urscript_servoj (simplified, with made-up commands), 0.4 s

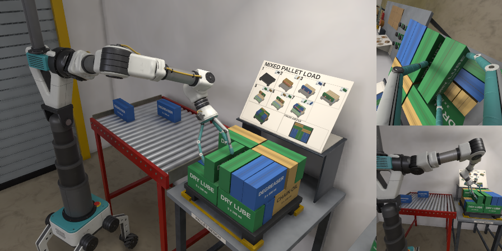R joints 54 119 -78 93 -115 68 96, 144 -862 1022, -18 -60 -78, 23 75 -62, 131, tips 0 -42 204, 76 43 199, -75 43 200. Torso joints 422. Base. Camera -793 -1290 1674, 75 48 -46, 54 -84 0
servoj([0.9432, 2.0736, -1.3528, 1.6286, -2.0147, 1.1809, 1.6837])
rq_move(64)
set_thumb([0.000, -0.042, 0.204])
set_index([0.076, 0.043, 0.199])
set_middle([-0.075, 0.043, 0.200])
set_torso([0.422])
set_base([0.000, 0.000, 0.0000])

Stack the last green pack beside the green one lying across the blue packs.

servoj([0.9357, 2.0617, -1.3645, 1.5635, -2.0158, 1.1487, 1.6459])
set_thumb([0.000, -0.041, 0.204])
set_index([0.075, 0.043, 0.199])
set_middle([-0.076, 0.043, 0.200])
set_base([0.000, 0.000, 0.0003])
